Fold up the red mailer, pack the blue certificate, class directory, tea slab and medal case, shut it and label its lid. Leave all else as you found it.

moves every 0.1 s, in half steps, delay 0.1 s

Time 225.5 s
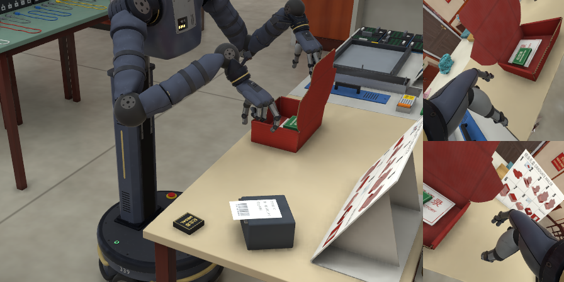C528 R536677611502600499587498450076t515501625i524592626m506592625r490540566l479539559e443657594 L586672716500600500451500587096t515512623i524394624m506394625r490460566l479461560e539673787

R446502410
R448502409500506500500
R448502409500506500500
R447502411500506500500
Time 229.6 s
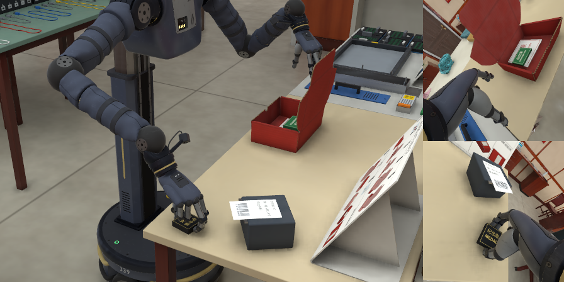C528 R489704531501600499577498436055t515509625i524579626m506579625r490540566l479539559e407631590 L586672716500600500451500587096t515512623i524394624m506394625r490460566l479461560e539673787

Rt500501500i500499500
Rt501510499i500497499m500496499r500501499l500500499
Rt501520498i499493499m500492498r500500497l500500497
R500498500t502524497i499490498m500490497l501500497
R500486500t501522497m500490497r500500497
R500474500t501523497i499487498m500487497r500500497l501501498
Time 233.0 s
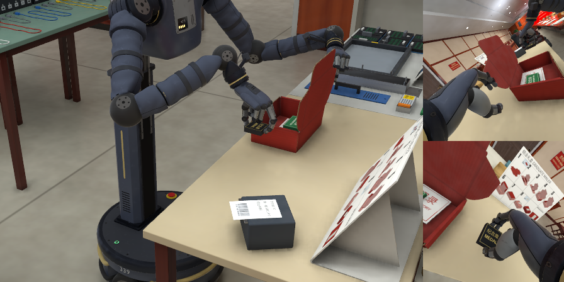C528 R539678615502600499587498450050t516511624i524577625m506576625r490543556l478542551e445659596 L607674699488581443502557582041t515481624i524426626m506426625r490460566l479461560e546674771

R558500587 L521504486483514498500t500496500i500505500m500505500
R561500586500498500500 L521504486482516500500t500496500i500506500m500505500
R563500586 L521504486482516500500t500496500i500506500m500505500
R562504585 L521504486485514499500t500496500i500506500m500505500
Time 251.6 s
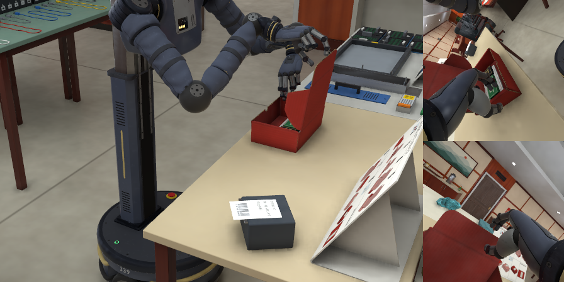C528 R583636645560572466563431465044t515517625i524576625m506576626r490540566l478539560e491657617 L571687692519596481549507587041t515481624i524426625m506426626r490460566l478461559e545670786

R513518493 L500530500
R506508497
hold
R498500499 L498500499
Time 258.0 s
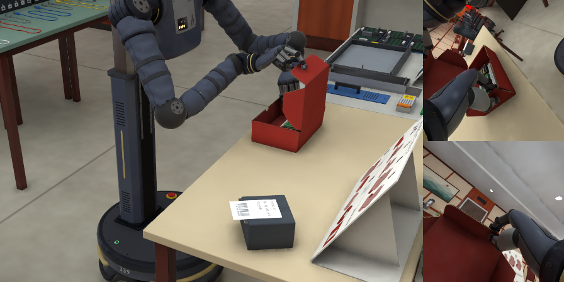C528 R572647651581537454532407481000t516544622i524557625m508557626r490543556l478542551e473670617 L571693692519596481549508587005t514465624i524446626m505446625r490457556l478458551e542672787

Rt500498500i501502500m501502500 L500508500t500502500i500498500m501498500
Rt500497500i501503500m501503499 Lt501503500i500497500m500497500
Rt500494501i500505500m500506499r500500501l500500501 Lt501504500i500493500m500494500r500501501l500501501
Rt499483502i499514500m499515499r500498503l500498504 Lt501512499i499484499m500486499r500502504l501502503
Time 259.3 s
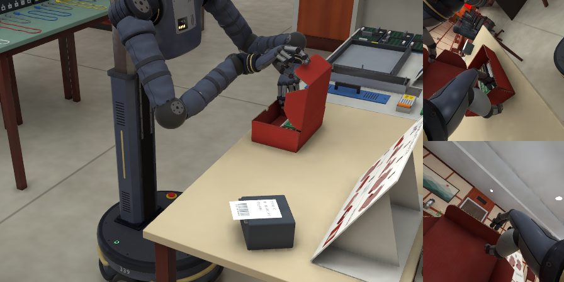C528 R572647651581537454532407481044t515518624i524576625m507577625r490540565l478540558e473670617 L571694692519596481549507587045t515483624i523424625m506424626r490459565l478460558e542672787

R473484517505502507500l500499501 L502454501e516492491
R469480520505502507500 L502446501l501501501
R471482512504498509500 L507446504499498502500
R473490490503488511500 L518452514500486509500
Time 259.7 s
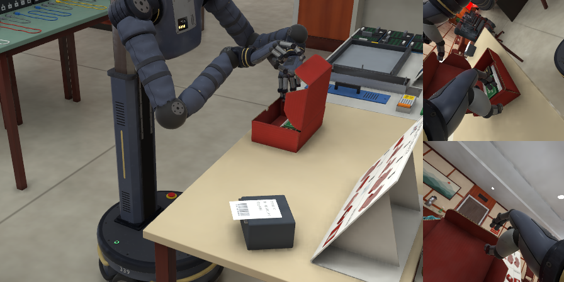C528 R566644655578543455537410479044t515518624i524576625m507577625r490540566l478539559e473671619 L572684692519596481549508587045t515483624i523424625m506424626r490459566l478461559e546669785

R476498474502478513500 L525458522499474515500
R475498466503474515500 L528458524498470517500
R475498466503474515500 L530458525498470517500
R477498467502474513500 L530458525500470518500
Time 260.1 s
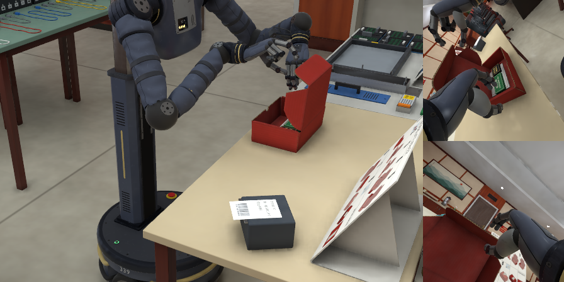C528 R561643651579551467548414482044t515518624i524576625m507577625r490540566l478539559e466667609 L576676696513598482535512593045t515483624i523424625m506424626r490459566l479461560e547667787

R477498467504474514500 L530460525498470517500
R477498467504474514500 L533460520496468516500
R477498470502474513500e442420435 L529464513494470515500
R483498477503478511500e462402439 L523472503493478512500
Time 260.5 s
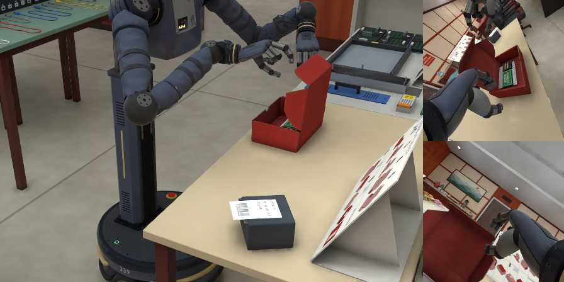C528 R556643644579560484559420491044t515518624i524576625m507577625r490540566l478539559e453655594 L583667701504598482510517598045t515483624i523424625m506424626r490459566l479461560e549665789

R489498483502482510500e478386443 L520480497494484508500
R491500484503486508500e488372451 L519484494493484505500e500506487
R491502479503488508500e491368461 L520484492490484506500
R492502476503488511500e491374475 L518486487490484506500
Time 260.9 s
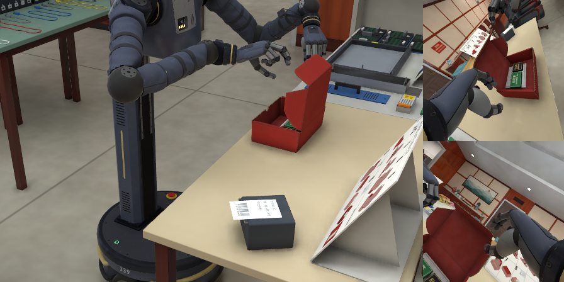C528 R553644640575566497566425499044t515518624i524576625m507577625r490540566l478539559e446624580 L588661701499597476492523597045t515483624i523424625m506424626r490459566l479461560e550665787

R496500473505488512500e487392486 L520486483489484503500
R500502470505488512500e486414493 L519486481489486503500
R510506469508490515500e497412501 L523484478488482505500
R521508464510494519500e513404505 L526482476486478506500
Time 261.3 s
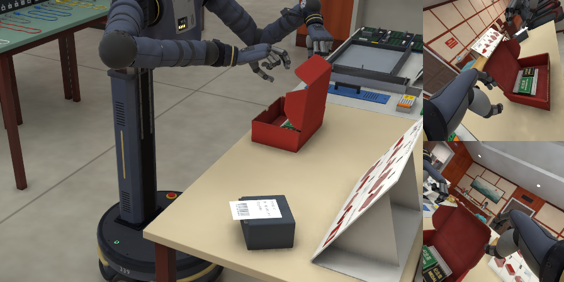C528 R552644635571571504571429502044t515518624i524576625m507577625r490540566l478539559e444608578 L592659697499595470482530594045t515483624i523424625m506424626r490459566l479461560e550666784

R532510456514496521500e525410513 L530480473483476507500
R541512452515498524500e536418517 L534476470480474508500
R548516448516500525500e544434519 L533478468478474507500
R548516448516502525500e546448520 L534476466479472505500
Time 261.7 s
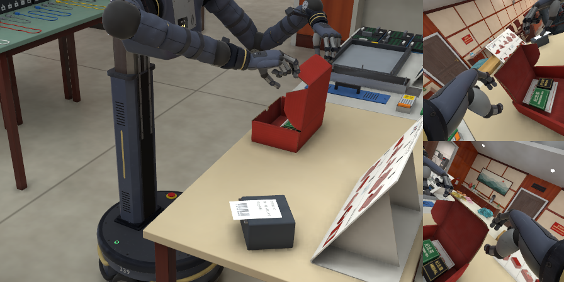C528 R558647627559580515581441499044t515518624i524576625m507577625r490540566l478539559e448590580 L598654691500591458464539584045t515483624i523424625m506424626r490459566l479461560e550669778

R538512459514502521500e536466517 L526482473484478505500
R520504479e520484509 L512490486492488503500
L504496497497496501500
hold
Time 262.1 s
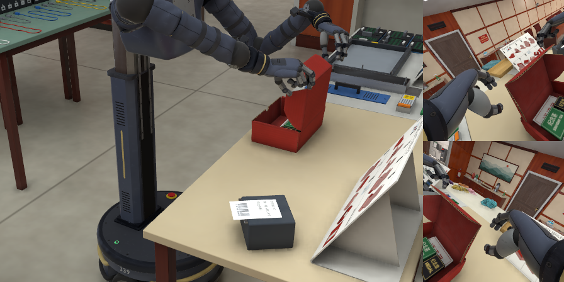C528 R565650618547585523588453493044t515518624i524576625m507577625r490540566l478539559e456582583 L604650685504585448450547573045t515483624i523423625m506424626r490459566l479461560e549671772

R497498501500500500500
hold
R500500500
hold
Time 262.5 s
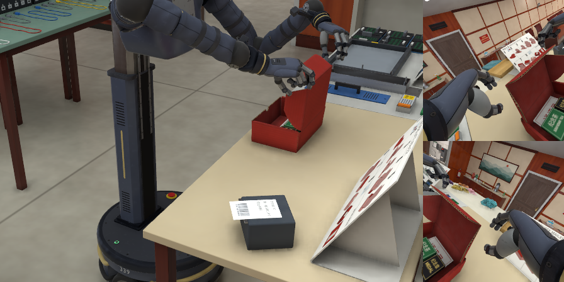C528 R565650618547585523588453492044t515518624i524576625m507577625r490540566l478539559e456582583 L604650685504585448450547573045t515483624i523423625m506424626r490459566l479461560e549671772

hold
R499500502 L497500501
R501500503
hold
R499500502
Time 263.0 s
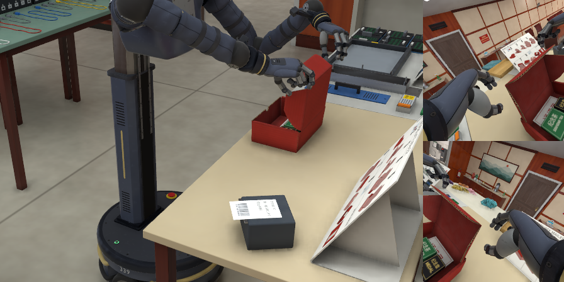C528 R565650619547585522588453493044t515518624i524576625m507577625r490540566l478539559e456582584 L603650685504585448450547573045t515483624i523423625m506424626r490459566l479461560e549671772

hold
R500502500 L498502499
R508518511 L493518487502500501500
R519534524501500503500e545504510 L488536476
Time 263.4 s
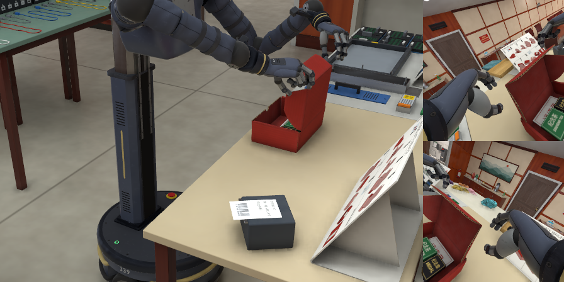C528 R565650619547585522588453493044t515518624i524576625m507577625r490540566l478539559e456582584 L603650685504585448450547573045t515483624i523423625m506424626r490459566l479461560e549671772

R521540529 L486540470
R520534531 L485534472500498500500
R511522531 L480520478
R504508527499500497500 L478508482498500499500
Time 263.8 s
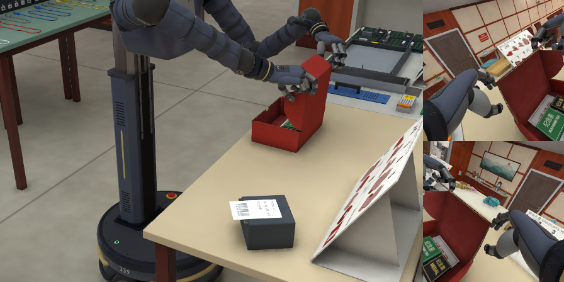C528 R570658625546586523589454492044t515518624i524576625m507577625r490540566l478539559e467585586 L600658679504586449449546573045t515483624i523423625m506424626r490459566l479461560e544676769

R500500525497498496500 L479500484497502496500
R499500527498498495500 L480500487497502496500
R489504526499498493500t501500500 L476504499496502495500
R474508523499498493500e484526487 L468506513492502494500
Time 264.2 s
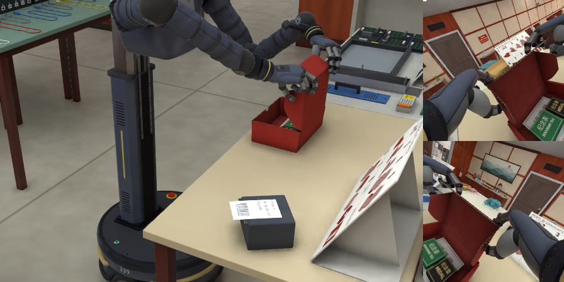C528 R570659630548585522587452493045t514517624i524577625m507577625r490540566l478539559e469585586 L596659676505585447450548573045t515484624i523423625m506424626r490459566l479461560e542677769

R467508519498498490500 L466508518492502494500t501498500
R466512518498498487500i500499500 L466512518492502494500
R468516517498498487500t502501500 L470516518492502494500
R471518516498498490500 L470518518492502494500
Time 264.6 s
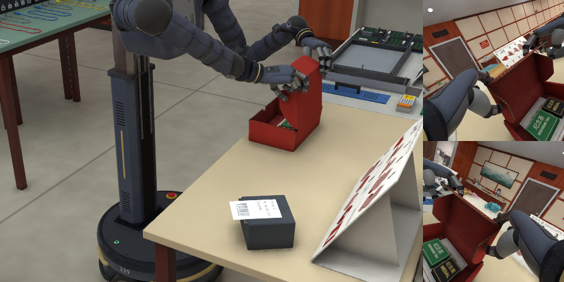C528 R563661635555581522583445496045t514517624i524577625m507577625r490540566l478539559e464593583 L588661679509581442455555570044t514482624i523423625m506424626r490459566l479461560e532681776

R471520516498496490500i500498500e475550487 L471522516490502493500i501501501
R471524516499496488500e470560484 L473524517490504493500
R472526515499496488500e471562487 L474526516491504491500t501500500i501503500
R475528514498496487500e474558493 L475526514491504491500e455502530
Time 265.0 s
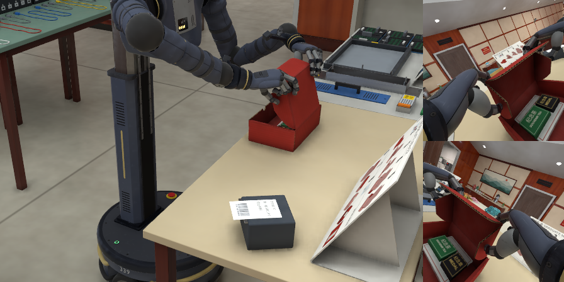C528 R557665638561576522578438498045t515518624i524577625m507577625r490540566l478539559e459604580 L583665683512576436459562567044t515482624i524422626m506424626r490459566l479461560e522682784

R476532512498496487500i500497500e475558496 L477530513490504493500e460506529
R478532511498496487500e474560498 L479532514490506493500i499502500e465502531
R481532510498494487500t501500500e479552500 L480532512490506493500t501501500e471492534
R482534509499494486500 L484534509490506493500
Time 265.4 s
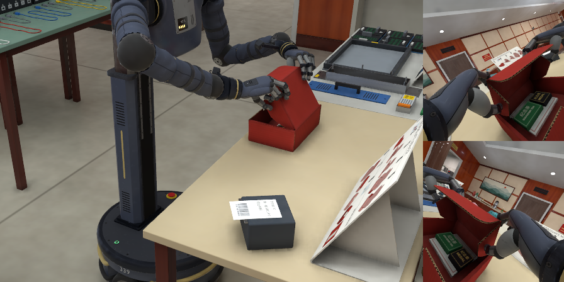C528 R552671641567571522572431502044t515518624i524576626m507577625r490540566l478539559e453616580 L578671686514570430466569563044t515482624i524423626m506424626r490459566l479461560e514682790

R488522505 L490522506494504494500
Lt502500500
Li500502499
L500502500500500500500
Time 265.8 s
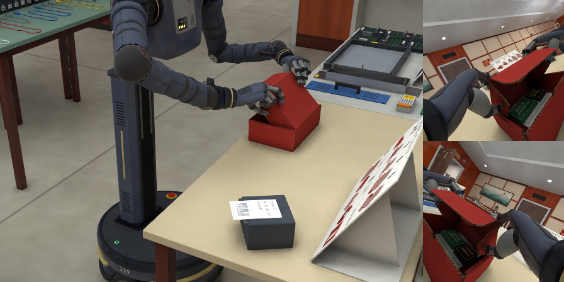C528 R550675642570567523568427504044t515517624i524576626m507577625r490540566l478539559e452620580 L576675687515567428469573561044t515483624i524424626m506424626r490459566l479461560e512681793

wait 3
Lt500500501
Rt501500501
hold
Ri500499499
Lt500500499i500501500
hold
Rt500500499
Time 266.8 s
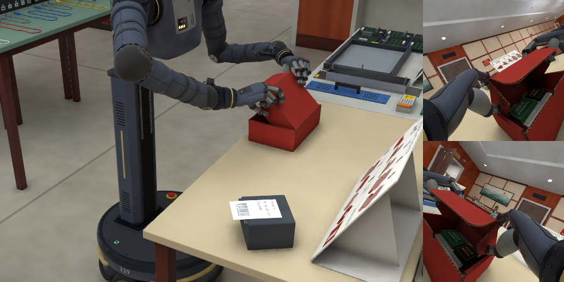C528 R550675642570567523569427504044t515517625i524576625m507577625r490540566l478539559e452620580 L576675687515567428470573562045t515483625i524424625m506424626r490459566l479461560e512681793

L502494505500498500500t500506500i500495501m501494500
L508482515503498504500t500507500i500494501
Ri500499501 L510462523504498505500t501507500i500494500
L512436524t500502500i500498500
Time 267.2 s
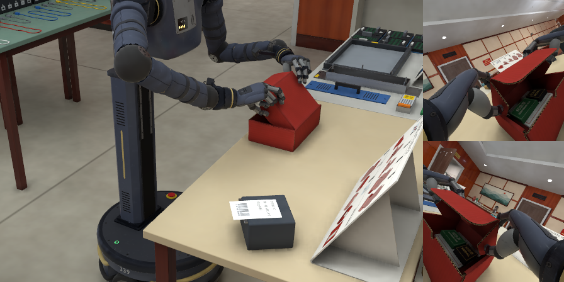C528 R550675642570567523569427504045t515517624i524576625m507577625r490540566l478539559e453620580 L577673688515568428468572562053t515488624i524420626m506419626r490459566l479461560e513681794

L509416518502498501500
L503408508506496501500t500499500e545494488
L488424493513494505500t500499500e547500471
L470456475521490507500
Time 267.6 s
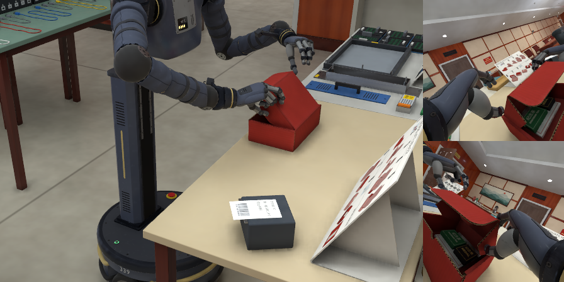C528 R550675642570567523569427504045t515517624i524577626m507577625r490540566l478539559e452620580 L578655692515572432465568564057t515490624i524418626m507418626r490459566l479461560e523679792

Ri500498499 L461482463527486510500
L458492460530484511500
L458494460530484511500
L457494461530484511500
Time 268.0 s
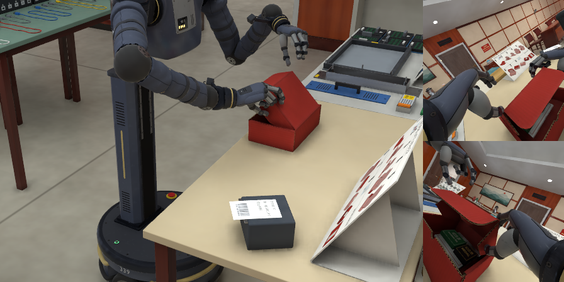C528 R550675642570567523569427504045t515517624i524577625m507577625r490540566l478539559e453620580 L571651686515583447455554571057t515489624i524418626m507418626r490459566l479461560e530680782

L457494461530484511500
R500500500 L456496459531484510500
Ri500497500 L456496459531486510500
Rt500501500 L458498460530486511500e546460395
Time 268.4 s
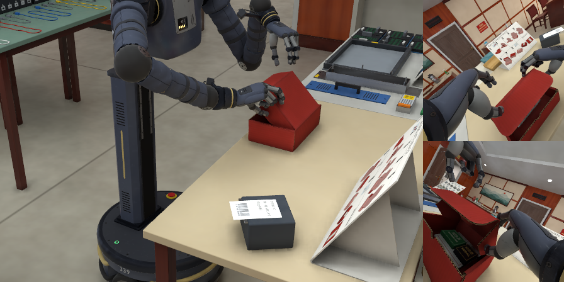C528 R550675642570567523569427504045t515517624i524577625m507577625r490540566l478539559e453620580 L560651677513595472441531575057t515489624i524418626m507418626r490459566l479461560e544676753

L464508465527486510500e544456426
L479526475520490506500e531470471
L491540486512496504500e513490509
L501548494e498508530
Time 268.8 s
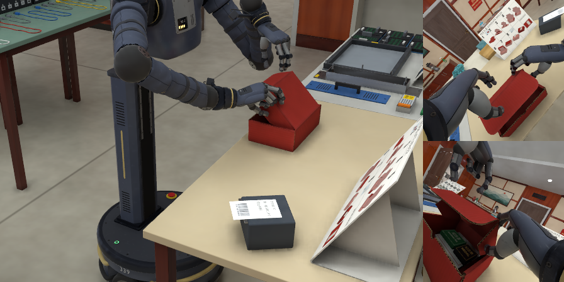C528 R550675642570567524569427504045t515517624i524577625m507577625r490540566l478539559e453620580 L554653671510599488434515573057t515489624i524418626m507418626r490459566l479461560e550670744

Rt501501501 L504542497
hold
Ri500497500 L500504500
hold
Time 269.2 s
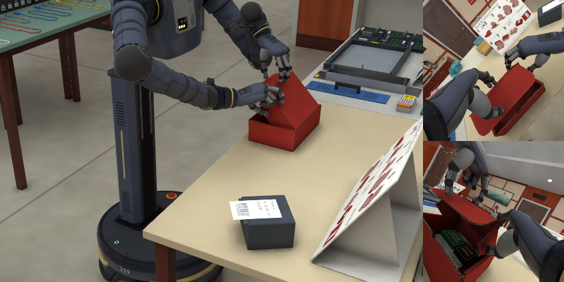C528 R550675642570567523569427504044t515517625i524577625m507577625r490540566l478539559e453619580 L554661670509599491433513573057t515489624i524418626m507418626r490459566l479461560e549672749

hold
L500506500
Rt501500499 L500512500
Ri499496500 L501516503
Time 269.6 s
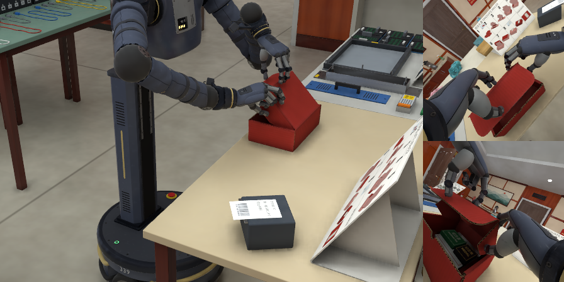C528 R550675642570567523569427504044t515518625i524577626m507577625r490540566l478539559e453619580 L554663670509599490433513573057t515489624i524418626m507418626r490459566l479461560e549672750

R498498499 L501516503
R493488487499500502500 Li500500499
R490474472500502504500 L500504500
R498462452501502507500t500501500i500502500 L498502499502500501500
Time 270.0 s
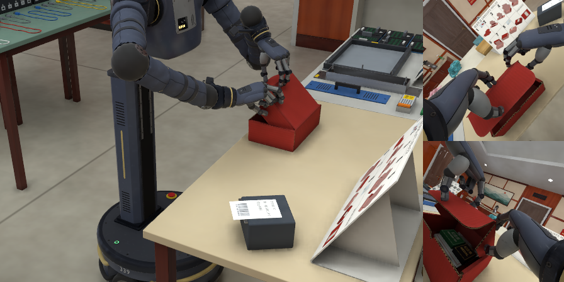C528 R549672639569569523570429504043t516517624i523573626m507577625r490540566l478539559e449617579 L554665670509599490433513573057t515489624i524417625m507418626r490459566l479461560e548673752

R513458441499498506500t499500500 Lt500499500i500501500
R529472461493486510500i501503500 L500500500
R540492489486478513500
R544504507483474516500 Li500502500
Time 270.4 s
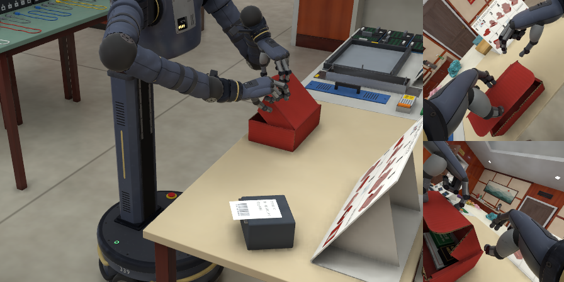C528 R553667631563574525574433511044t515517624i524576626m507577625r490540566l478539559e444612578 L554665670509599491433513573057t515489624i524417625m507418626r490459566l479461560e548673751

R543508516482474517500
R542510520482474517500
R540510519483474516500
R540512519484474517500 Li500502501
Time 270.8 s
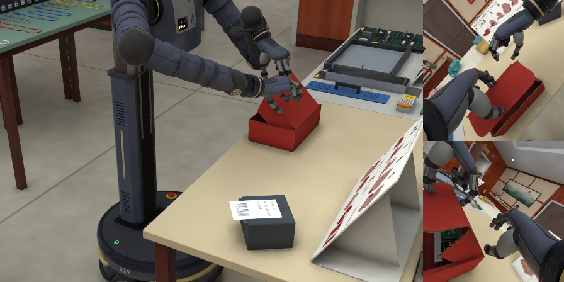C528 R563669635546585525577448537044t515517624i524576626m507577625r490540566l478539559e458610580 L554665670509599491433513573057t515489624i524417625m507418626r490459566l479461560e548673751

R541514517484474517500
R540514519483474516500 Li500503500
R539512521483474516500
R541510521483472516500
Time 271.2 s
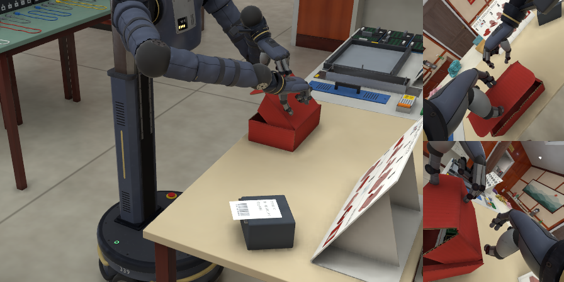C528 R571673639530593522573463558044t515517624i524576626m507577625r490540566l478539559e470617584 L554665670509599491433513573056t515489624i524418625m507418626r490459566l479461560e548673751

R542510520483472516500
R542512520482474517500
R541512521482474517500
R540516523483474516500
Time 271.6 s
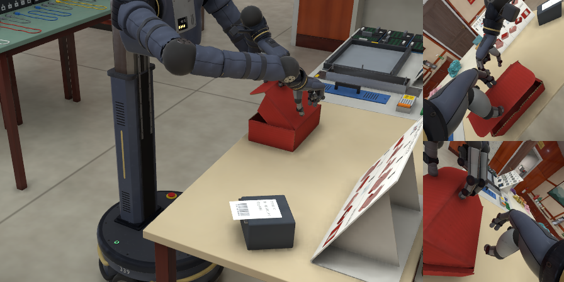C528 R579675642515598515564479574044t515517624i524576626m507577625r490540566l478539559e482618590 L554665670509599491433513573056t515489624i524418625m507418626r490459566l479461560e548673751

R536526521484476514500
R524556515488484510500
R511582508494492506500
R497574505496496503500 Li499502500
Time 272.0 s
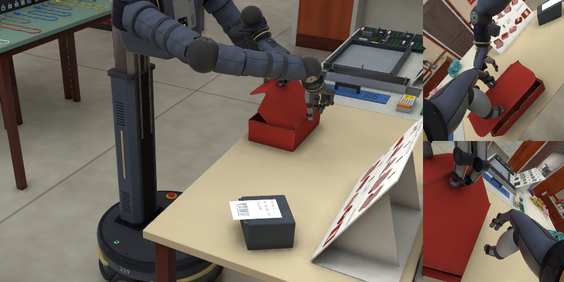C528 R585685646504600507553492584044t515517624i524576626m507577625r490540566l478539559e497621601 L554665670509599491433513573056t515489624i524418625m507418626r490459566l479461560e548673751

R490548506e497522505
R493524505e500504500
Re498500499
hold
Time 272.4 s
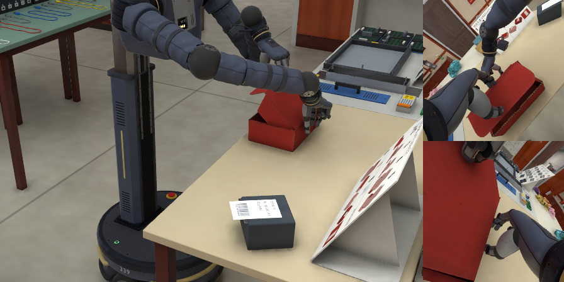C528 R583694647504600506552493585044t515517624i524576626m507577625r490540566l478539559e498626604 L554665670509599491433513573056t515489624i523418625m507418626r490459566l479461560e548673751

hold
L499514502490500493500
L498526504483500484500i500501500
L501528503483500484500i501501500
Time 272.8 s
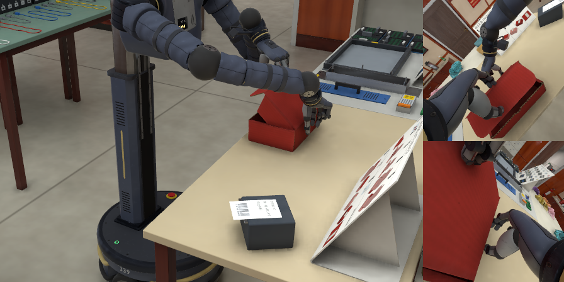C528 R584694646504600506552493585044t515517624i524576626m507577625r490540566l478539559e498626604 L554666670512598486434518573056t515489624i523419625m507418626r490459566l479461560e547674754

L508528497488500489500
L513528493i501500500
L516526491500500500500t499499500
L517526489503500504500t499498500
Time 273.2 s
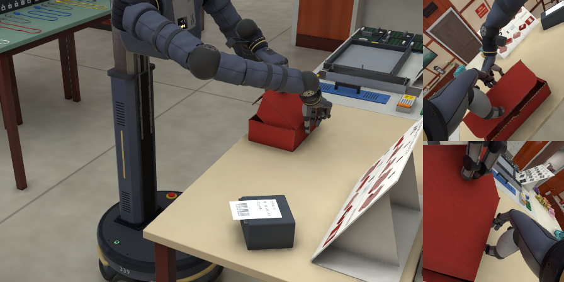C528 R583694647504600506552493585044t515517624i524576626m507577625r490540566l478539559e498627604 L556672669518596480435527571058t516491624i524418625m507418626r490459566l479461560e543677763

L516524491503500504500t499497500
R500500500 L508524497496500495500t499496500
L498526504489500487500i499501501
L494528508483500484500t499495500
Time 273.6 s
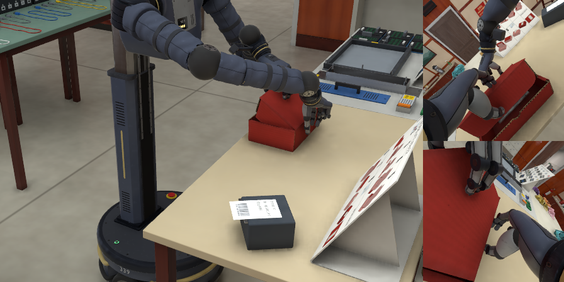C528 R583694647504600506552493585044t515517624i524576626m507577625r490540566l478539559e498626604 L558676668519596478436529571059t515491624i524417625m507418626r490459566l479461560e542677765

L491526509483500484500t499495500i499502500
L494516506489500490500m500502499
Lt500493500i500505499m499504499r500500498l500500498
Lr500500497
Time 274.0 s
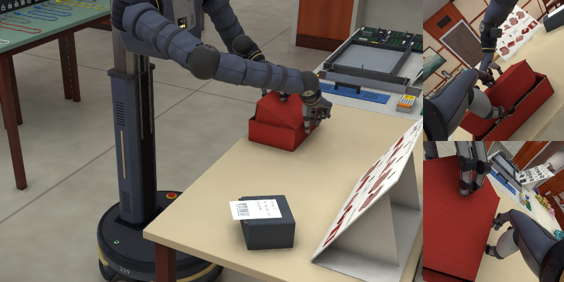C528 R583694647504600506552493585044t515517624i524576626m507577625r490540566l478539559e498626604 L556680669527591470439541568058t515490624i523416626m507418625r490459566l479461560e536679774

Lt500493500i500505500m500504500l501500497
Li500504500r500500497
L500504500502500501500t500496500i500502500m500502500r500500497l501500498
L496506500511500510500t499497500l500499498
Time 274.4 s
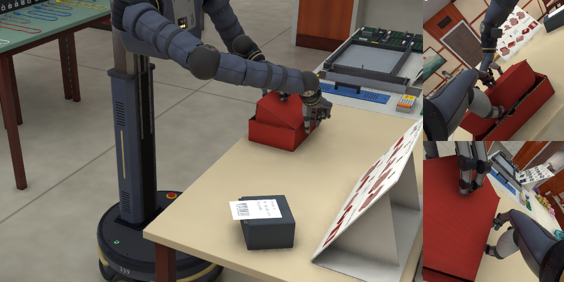C528 R583694647504600506552493585044t515517624i524576626m507577625r490540566l478539559e498626604 L556680669528591469439541567056t516489625i524418625m507419625r490460562l479461556e536679774

L489510499521500520500t499498500i500501500m500501500r500499499
L488510496526500523500t499499500r500499501l500499500
L488510496526500523500l500500501e525492448
L492512498525500525500t500498500m500501500l500500502
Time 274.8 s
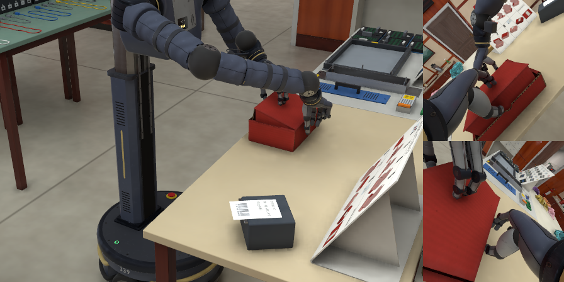C528 R584694647504600506552493585044t515517624i524576626m507577625r490540566l478539559e498626604 L554682670513598486434519572056t515488625i524418625m506418625r490459561l479460555e540679765

L496514500525502525500t500501500i500499500m501500500r500501505l500501504
L497518501522502518500t500501500i500499500r500502503l500501503
L498520499516500513500r500501503l500501502
L498514499i500501500m500501500l500500501
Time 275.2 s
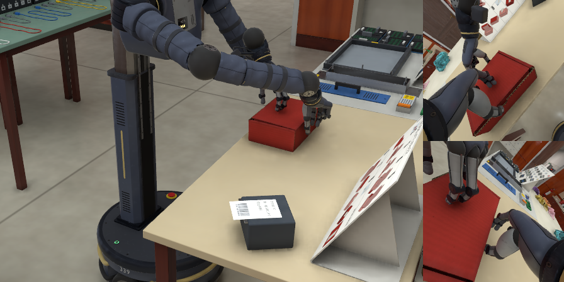C528 R584694647504600506552493585044t515517624i524576626m507577625r490540566l478539559e498626604 L553686670499600502433498574057t515489625i524417625m507417625r491460565l479461559e543677757

L500506500503500504500
hold
hold
R504492497t500504500i500495500m500496500 L499492502m499501501
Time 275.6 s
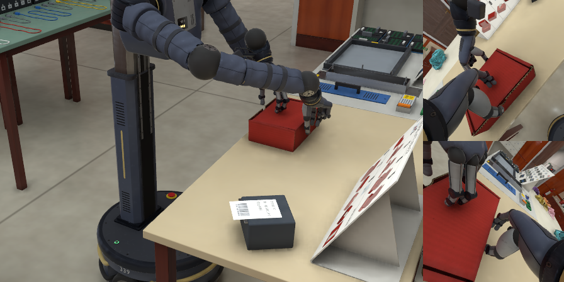C528 R583694647504600506552493585044t515517624i524576626m507577625r490540566l478539559e498626604 L553686670498600502433497574057t515489625i524417625m507417625r490460566l478461559e543677757

R505482496t500505500i500494500m500495500 L499478502
R507478495m500495500 L501466498
R506474494t500501500i500499500m500499500 L502468501
R501444494t500505499i499496499m500497499r500500499 L510478507496506498500
